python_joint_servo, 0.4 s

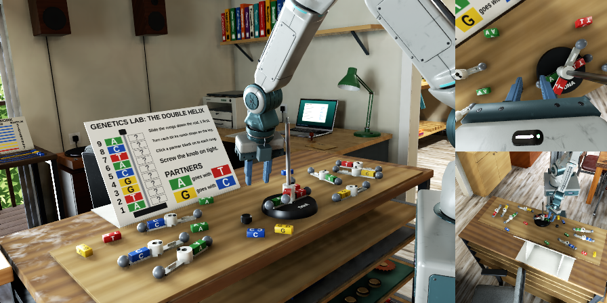R joints -26 33 -38 118 18 24 29, 541 -92 108, 19 -24 -95, -76 -64 0, 36. Torso joints 584. Camera 182 803 401, 43 -88 -22, -90 -43 -6
arm.servo_j([-0.449, 0.568, -0.667, 2.056, 0.311, 0.410, 0.500])
arm.gripper.move(0.036)
torso.move(0.584)

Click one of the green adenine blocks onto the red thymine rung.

arm.servo_j([0.075, 0.622, -0.134, 1.854, 0.233, 0.301, -0.209])
